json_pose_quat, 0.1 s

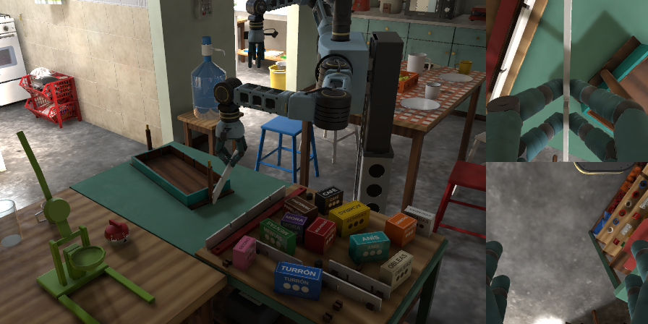R 385 -260 305, 0 0 -100, 0 100 0, 112, tips 19 -66 131, 19 66 131, -19 66 131, -19 -66 131. L 371 416 167, 0 0 -100, 100 -4 0, 0, tips 19 7 130, 19 -8 131, -19 -8 131, -19 7 131. Base. Camera 122 1623 779, 16 -88 -45, -99 -16 -2
{"right": {"position": [0.385, -0.260, 0.305], "rotation": [0.001, 0.000, -1.000, 0.000], "gripper": 0.112, "thumb": [0.019, -0.066, 0.131], "index": [0.019, 0.066, 0.131], "middle": [-0.019, 0.066, 0.131], "ring": [-0.019, -0.066, 0.131]}, "left": {"position": [0.371, 0.416, 0.167], "rotation": [0.001, -0.723, -0.691, 0.002], "gripper": 0.000, "thumb": [0.019, 0.007, 0.130], "index": [0.019, -0.008, 0.131], "middle": [-0.019, -0.008, 0.131], "ring": [-0.019, 0.007, 0.131]}, "base": [0.000, 0.000, 0.000]}

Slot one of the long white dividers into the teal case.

{"right": {"rotation": [0.000, 0.000, -1.000, -0.001]}, "left": {"position": [0.426, 0.364, 0.185], "rotation": [-0.002, -0.640, -0.769, 0.000], "thumb": [0.019, -0.013, 0.119], "index": [0.019, 0.023, 0.111], "middle": [-0.019, 0.023, 0.110], "ring": [-0.019, -0.022, 0.111]}}
